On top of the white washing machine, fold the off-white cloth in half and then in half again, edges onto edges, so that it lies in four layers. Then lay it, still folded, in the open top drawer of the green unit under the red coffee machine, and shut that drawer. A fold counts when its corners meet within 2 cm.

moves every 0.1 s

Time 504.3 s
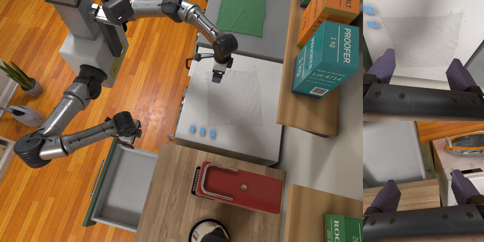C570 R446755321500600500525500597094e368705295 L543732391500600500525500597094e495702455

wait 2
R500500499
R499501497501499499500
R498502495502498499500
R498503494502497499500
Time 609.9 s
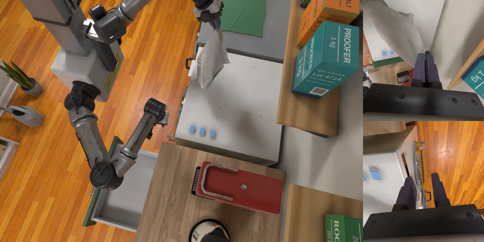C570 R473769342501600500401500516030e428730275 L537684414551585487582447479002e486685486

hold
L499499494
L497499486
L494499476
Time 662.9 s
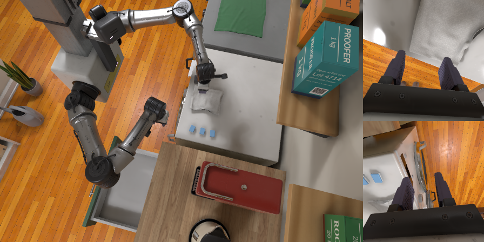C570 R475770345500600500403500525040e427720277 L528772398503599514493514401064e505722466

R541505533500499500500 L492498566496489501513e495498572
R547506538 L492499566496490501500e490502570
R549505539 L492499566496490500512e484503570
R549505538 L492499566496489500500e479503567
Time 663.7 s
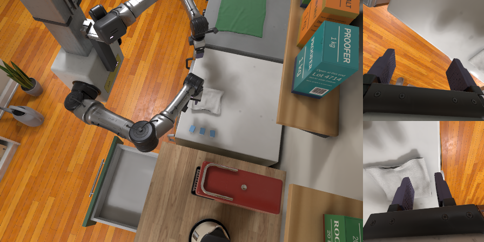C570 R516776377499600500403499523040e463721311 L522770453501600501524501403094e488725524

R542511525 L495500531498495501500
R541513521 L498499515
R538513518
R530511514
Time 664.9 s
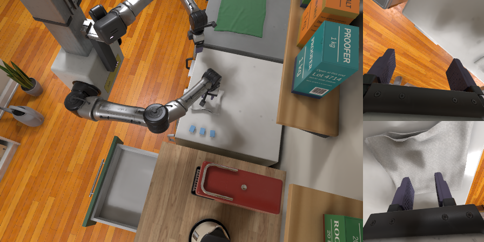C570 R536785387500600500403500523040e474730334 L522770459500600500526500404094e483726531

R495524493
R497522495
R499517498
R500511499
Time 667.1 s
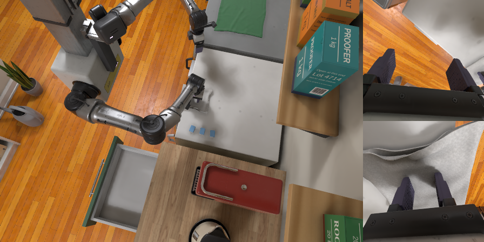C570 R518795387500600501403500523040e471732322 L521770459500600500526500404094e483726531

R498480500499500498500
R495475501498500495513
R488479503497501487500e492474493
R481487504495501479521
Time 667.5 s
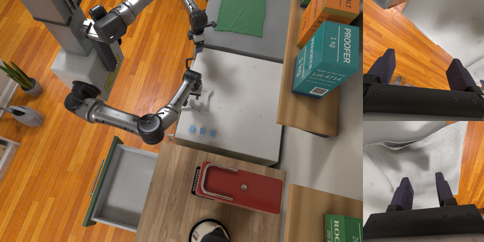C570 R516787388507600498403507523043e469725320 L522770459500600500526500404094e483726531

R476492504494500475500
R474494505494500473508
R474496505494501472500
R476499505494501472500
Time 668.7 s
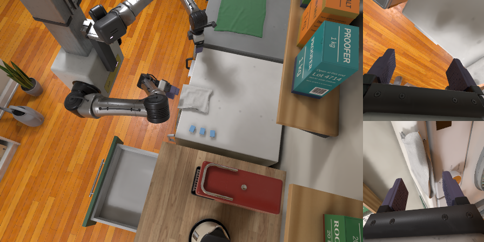C570 R493792393590537478464593510064e475724343 L521770459500600500526500404094e483726531

hold
R505503498499500498495
R510506497498500494490e502502506
R514507497498500492500e502504509
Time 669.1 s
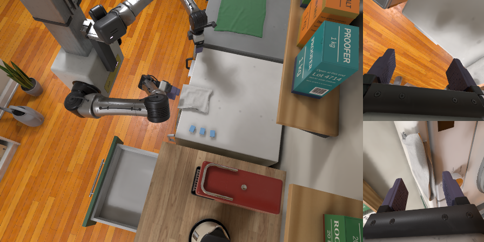C570 R495793392591535477467594509064e476725344 L521770459500600500526500404094e483726531

R517507496498500493488e501505507
R517506496499500496500
R515504496
R511502497
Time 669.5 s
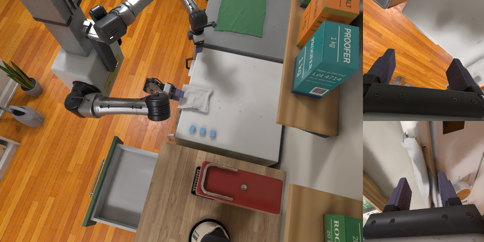C570 R502796390594526477475597507051e476726345 L521770459500600500526500404094e483727531

R507502498500500500500
R504501499
hold
hold
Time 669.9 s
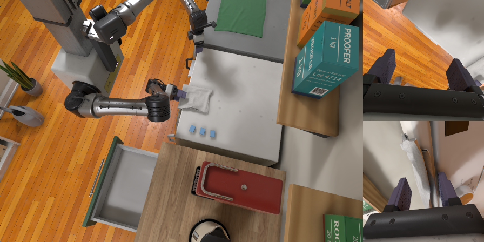C570 R505796390594526477475597507051e476726345 L521770459500600500526500404094e483727531

R500499500500500500460
R499500500500500500460
R500500500500500500460
R500500500
hold
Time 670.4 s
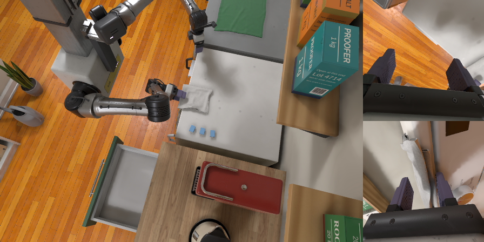C570 R505796390594526477475597507039e476726344 L521770459500600500526500404094e483727531

R500500500500500500460
R500500500500500500466
hold
hold
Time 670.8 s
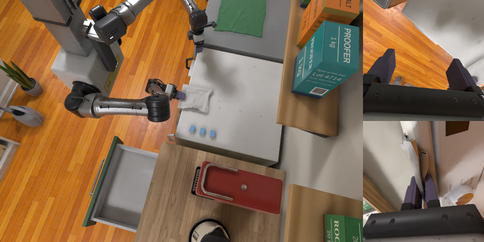C570 R505796390594526477475597507009e476726344 L521770459500600500526500404094e483727531

hold
hold
hold
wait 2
R501495500500500502500
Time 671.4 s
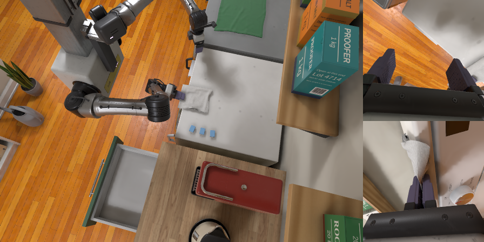C570 R505796390594526477475596507004e476726344 L521770459500600500526500404094e483727531

R503488499501500504500
R506479498502500507500
R509473497502500511500e489470481
R511469496504500516500e484464474
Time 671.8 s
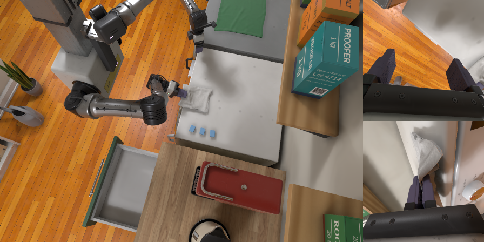C570 R508786389589539477462592510004e473717338 L521770459500600500526500404094e483726531

R513468495505500521500
R513467494506500525500
R512466494507500526500
R510472496506500521500
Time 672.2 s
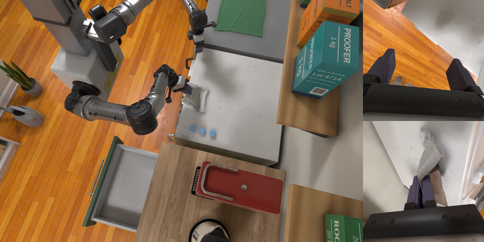C570 R513772386569570482433572518004e463704325 L521770459500600500526500404094e483726531

R507481498504499514500
R503491499502499507500
hold
hold
hold
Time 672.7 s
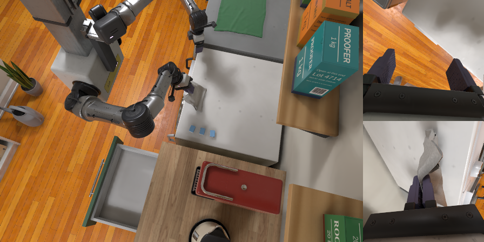C570 R514768386563576485426565519004e461701321 L521770459500600500526500404094e483726531

hold
hold
R500493497502502506500
R500485494505504512500
R500473490508507518500
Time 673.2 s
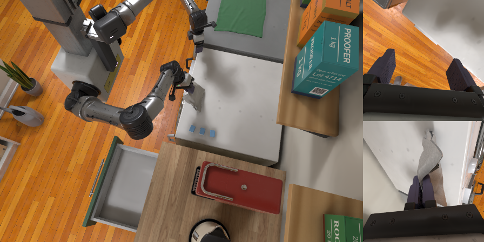C570 R514764384553584486420554525004e459701320 L521770459500600500526500404094e483726531

R498466486510510523500
R491465481511513524500e487493485
R483469476511517521500e484493482
R471475469510522517500e478493474
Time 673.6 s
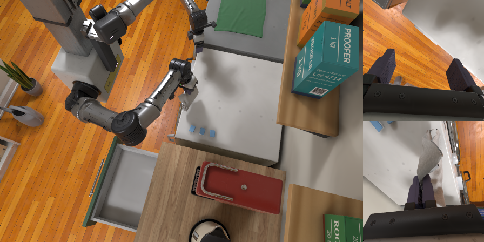C570 R509750375521598494416521550004e453698313 L522770459500600500526500404094e483727531

R461480463508526513500
R456483460506528511500
R455486459505529511500
R453491459504528509500e457498463
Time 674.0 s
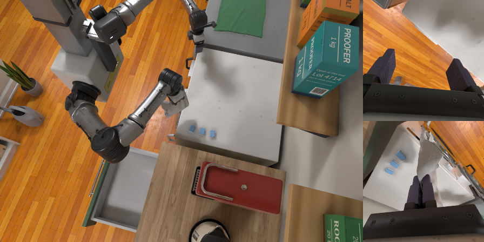C570 R490742358504600499442503581004e439696297 L521770459500600500526500404094e483726531

R451496459503526506500e452501462
R450502459502525503500e448506462
R449506459500524501500
R448508459499524501500
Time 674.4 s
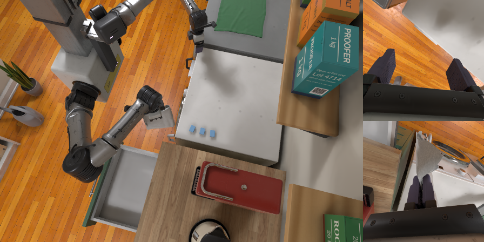C570 R468743341501600501475499597004e417698281 L521770459500600500526500404094e483726531

R448508458499524501500
R452509457500522501500
R457511455500519500500e442539476
R467513451499514500500e447544481
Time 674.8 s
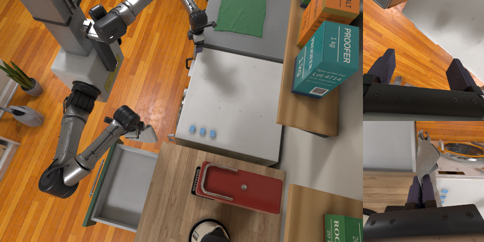C570 R448747322501600502504498600004e391713268 L521770459500600500526500404094e483726531

R476516446499510501500e453548486
R482518443499507501500
R485517443498506500500
R485518442498506500500
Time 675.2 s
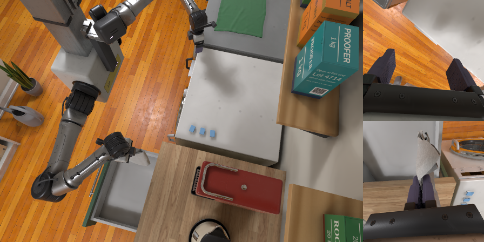C570 R441753301500600501513499599004e372734264 L521770459500600500526500404094e483726531

R485518441499506500500
R485518442499506500500
R486518443498505500500
R487519447498504500500
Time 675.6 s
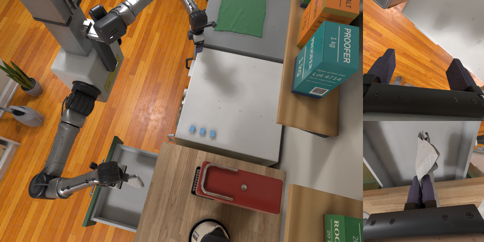C570 R434762273500600502522498598004e360748266 L521770459500600500526500404094e483726531

R488519451499503501500
R489520455e484506505
R490520458498501500500e485503505
R490519460
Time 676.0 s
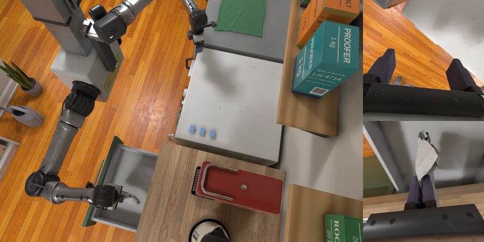C570 R428770255500600502523499597004e354752269 L521770459500600500526500404094e483726531

R492518463
R493516468
R494512474
R497508482
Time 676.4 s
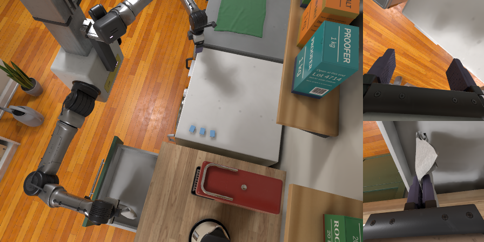C570 R425776242500600501524499597004e352753269 L521770459500600500526500404094e483726531

R498506489
hold
hold
hold
hold
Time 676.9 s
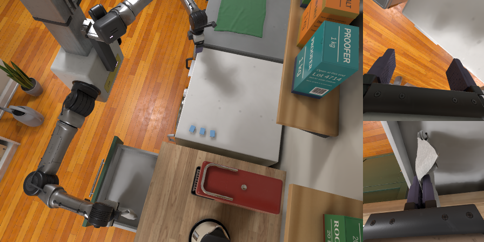C570 R425777240500600500524500597004e352753269 L521770459500600500526500404094e483726531

hold
hold
hold
hold
R500500499
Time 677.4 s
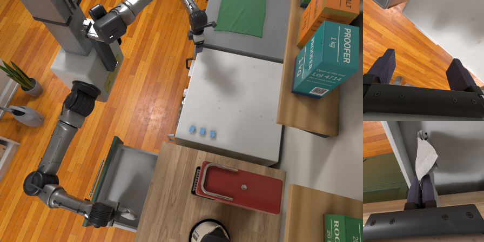C570 R425777240500600500524500597004e352753269 L521770459500600500526500404094e483726531

hold
hold
hold
hold
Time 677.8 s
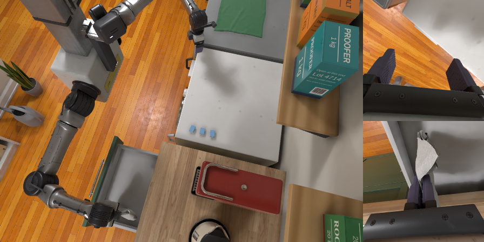C570 R425777240500600500524500597004e352753269 L521770459500600500526500404094e483726531

hold
R501503504
R502507508499501500500
R503512514498501500500
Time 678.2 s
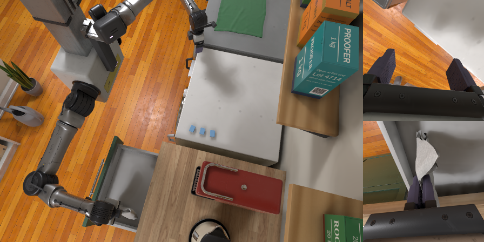C570 R425778242500600499524501597004e351753270 L521770459500600500526500404094e483726531

R504516519498500500500
R506517524497500501500e496507502
R507516527495500501500
R508514529493500501500
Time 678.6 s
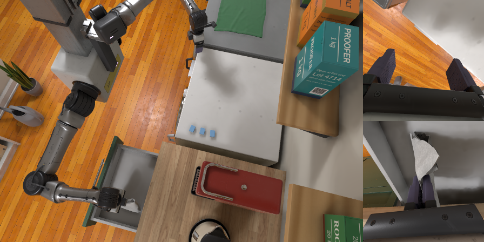C570 R428785252499600494524506597004e350755270 L521770459500600500526500404094e483726531

R507514531493500502500
R507516530493500502500
R507519529493500502500
R507522526492500502500
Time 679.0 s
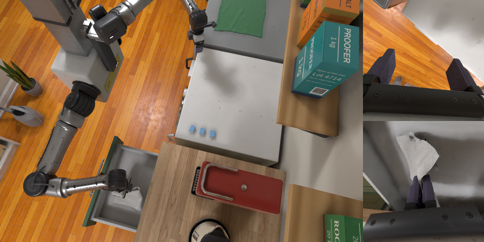C570 R432794266495598481523520595004e352753269 L521770459500600500526500404094e483726531

R506525524491500502500
R505527523492500502500
R505527522492500502500
R505525520493500501500
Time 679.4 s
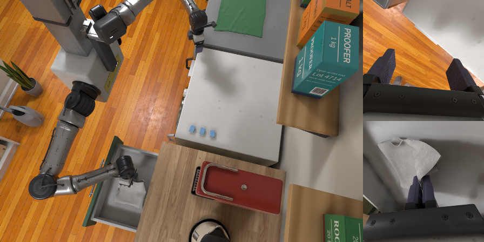C570 R434806276492595469523532592004e359748267 L521770459500600500526500404094e483726531

R505524519495500501500
R504522515496500501500
R503519511
R501513507
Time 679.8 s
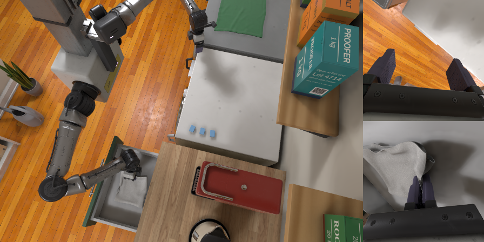C570 R436815282491593464522537590004e370745264 L522770459500600500526500404094e483726531

R500508504
hold
R501501500
hold
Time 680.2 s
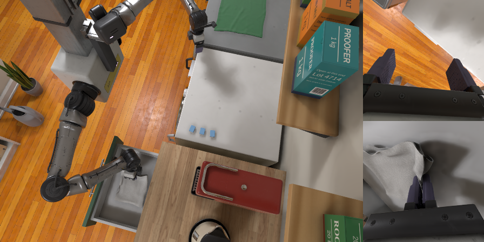C570 R436816283491593464522537590004e371745264 L521770459500600500526500404094e483726531

hold
R500498503501500500500
R501496507503500499500
R503495512507500498500
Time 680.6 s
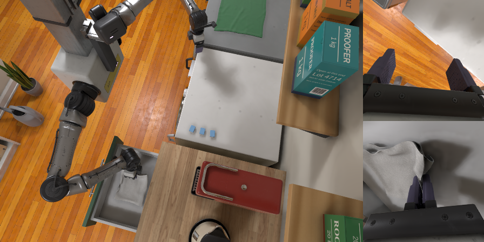C570 R436815285492594468523533592004e371745264 L521770459500600500526500404094e483726531

R504495517510500498500
R505499517510500498500
R504504515509500498500
R502506510507500498500
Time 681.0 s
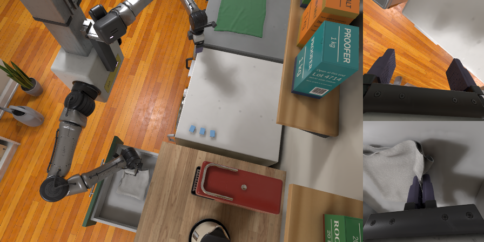C570 R438815291495598481523519595004e371745264 L521770459500600500526500404094e483726531

R501505505504500499500
R500503502
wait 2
R500500500
R500500500500500500537
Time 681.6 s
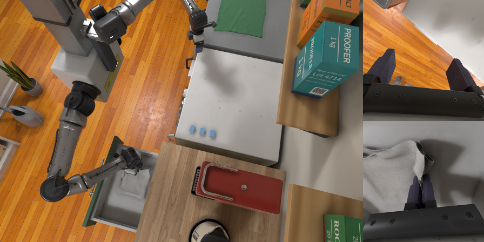C570 R438816292496598483523517596004e371745264 L521770459500600500526500404094e483726531

hold
hold
hold
hold
hold
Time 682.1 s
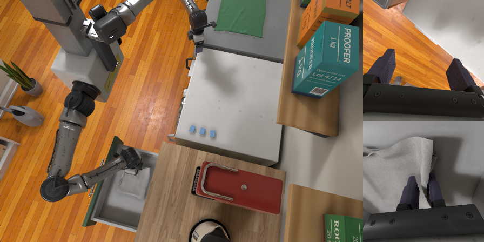C570 R438816292496598483523517596025e371745264 L521770459500600500526500404094e483726531

hold
hold
hold
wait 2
R500497501
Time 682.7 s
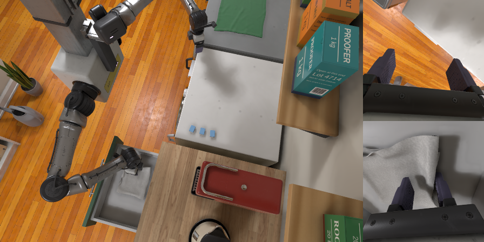C570 R438816292496598483523517596041e371745264 L521770459500600500526500404094e483726531

R501493502
R501486504501500499500
R501480505502500499500
R498473502504500499500
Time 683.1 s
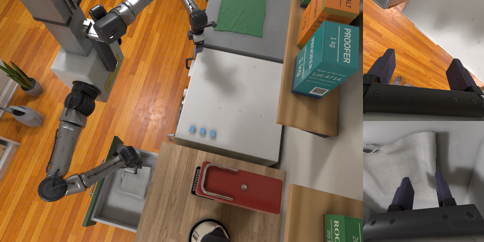C570 R438811294497599485523516596041e370745264 L521770459500600500526500404094e483726531

R496467498507500499500
R493465494509500498500
R492467491509500498500
R493474490507500499500
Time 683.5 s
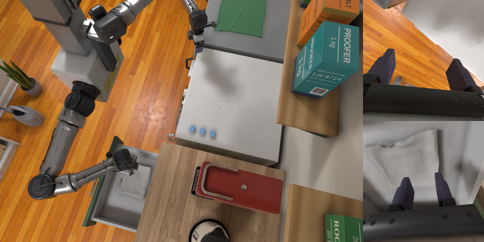C570 R436798292499600495524505597041e359747267 L521770459500600500526500404094e483726531

R495483492504500499500
R497492495502500500500
hold
R500500500500500500500
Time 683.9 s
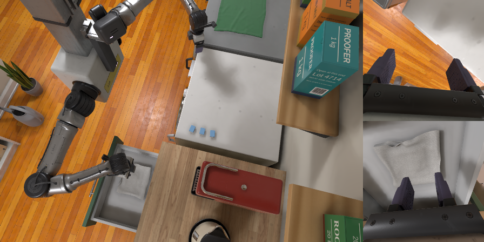C570 R434791289500600500524500597041e355749268 L521770459500600500526500404094e483726531

hold
R499500499500499500489
R491499494499495499500
R481497487498490497479
R465494478496483495500
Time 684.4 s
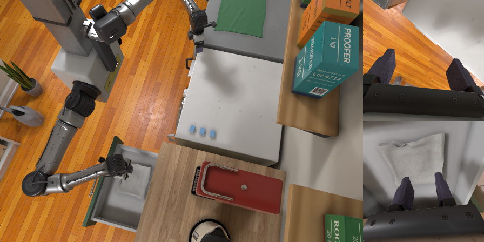C570 R430791287502600499516501599038e349751270 L522770459500600500526500404094e483726531

R454491470495476494472
R448491466494473494500
R448491466494472493480e446525545
R448490466494472493500e453525546
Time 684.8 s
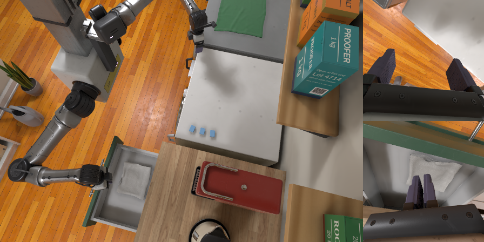C570 R412787275512599494483508598007e324762287 L521770459500600500526500404094e483726531

R448492466493473493500e462521544
R450500466491473492500e467519544
R454507469490475490500e474521543
R468509479491483492500e485517531
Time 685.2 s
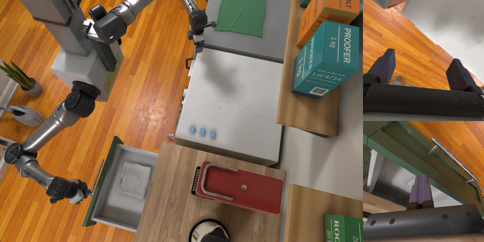C570 R387786259529595491444525579000e310771306 L521770459500600500526500404094e483726531

R485508489494491495500e493511517
R493507493496495497500e497508510
R493507494497496497500
R492507494497496497500
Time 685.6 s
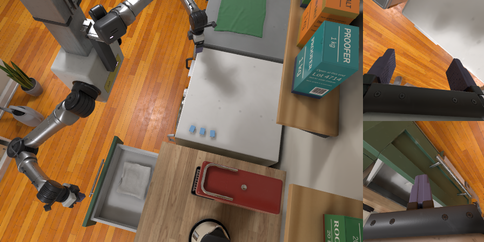C570 R382789256536593488438533572000e308775313 L522770459500600500526500404094e483726531

R492507494496496497500
R492506494496496497500
R492506495497496497500
R493506495497495497500e488481508
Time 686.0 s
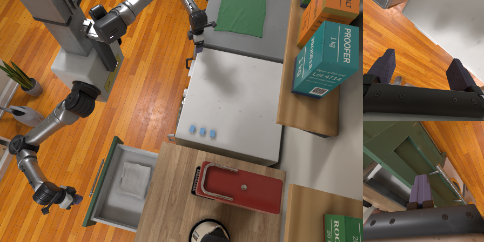C570 R378792253541590485435540565000e307778317 L521770459500600500526500404094e483726531

R493506495497495497500e477444507
R491513492496494495500e476423506
R491524488493493491500e485436505
R494533487491493488500e495466501
